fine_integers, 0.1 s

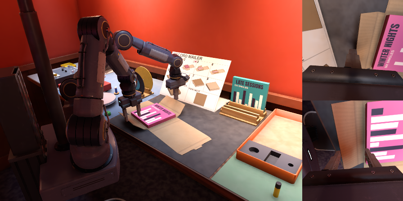R 311 90 62, 4 1 -100, 99 16 4, 64. L 614 170 62, 2 0 -100, -99 -16 -2, 0. Base. Camera 27 -864 623, 34 83 -43, 91 -41 -6
31084,8997,6218,20146,23762,528,6391,61384,17031,6230,-23864,20256,-160,0,0,0,0

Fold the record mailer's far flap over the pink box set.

32482,9290,7561,20139,23686,675,6251,59964,16743,7445,-23892,20328,-54,0,-2,8,0
